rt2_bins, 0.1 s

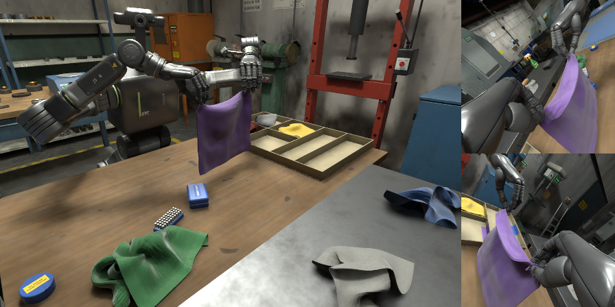R 524 -71 1078, 26 31 -91, 58 70 40, 1, tips 16 42 123, 22 58 126, 4 57 126, -13 50 121, -28 52 109. L 524 139 1077, 27 -31 -91, -58 70 -41, 0, tips 16 -46 122, 17 -60 127, 3 -53 125, -12 -49 122, -28 -51 109. Base. Camera 1167 -585 1272, -64 64 -42, 71 70 -2

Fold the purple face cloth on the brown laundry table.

0 122 127 127 129 128 128 255 128 128 128 128 128 128 128 128 128 128 128 128 128 128 128 122 128 128 127 127 128 255 128 128 128 128 128 128 128 128 128 128 128 128 128 128 128 128 128 128
